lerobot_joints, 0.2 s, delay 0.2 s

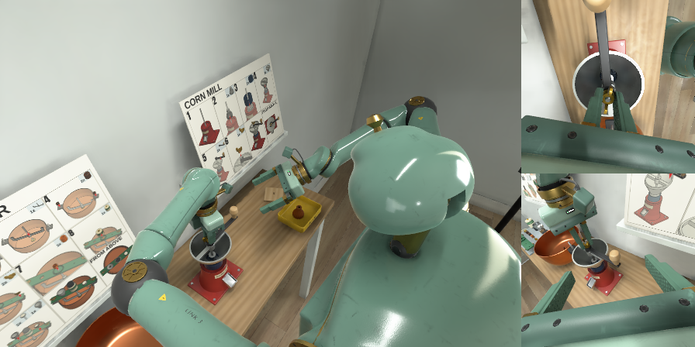R joints 118 65 -134 130 24 -12 -111, 455 -152 297, 54 70 -47, 79 -61 0, 109. L joints 92 11 -94 77 121 -103 -3, 502 18 226, 1 0 -100, -98 21 0, 17. Torso joints 391. Base. Camera 32 344 954, 49 -57 -66, -76 -65 0
{"right_j1.pos": 118.2, "right_j2.pos": 65.5, "right_j3.pos": -134.0, "right_j4.pos": 130.1, "right_j5.pos": 24.2, "right_j6.pos": -11.9, "right_j7.pos": -110.9, "right_grip.pos": 99, "left_j1.pos": 92.4, "left_j2.pos": 10.7, "left_j3.pos": -93.5, "left_j4.pos": 77.5, "left_j5.pos": 120.7, "left_j6.pos": -103.5, "left_j7.pos": -2.9, "left_grip.pos": 15, "t1.pos": 390.5, "forward.pos": 0.0, "left.pos": 0.0, "turn_left.pos": 0.0}

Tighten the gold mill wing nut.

{"right_j1.pos": 118.2, "right_j2.pos": 65.4, "right_j3.pos": -134.0, "right_j4.pos": 130.1, "right_j5.pos": 24.2, "right_j6.pos": -11.9, "right_j7.pos": -110.9, "right_grip.pos": 99, "left_j1.pos": 91.1, "left_j2.pos": 10.9, "left_j3.pos": -91.7, "left_j4.pos": 77.6, "left_j5.pos": 120.0, "left_j6.pos": -105.2, "left_j7.pos": -13.4, "left_grip.pos": 0, "t1.pos": 390.6, "forward.pos": -0.1, "left.pos": 0.1, "turn_left.pos": 0.0}
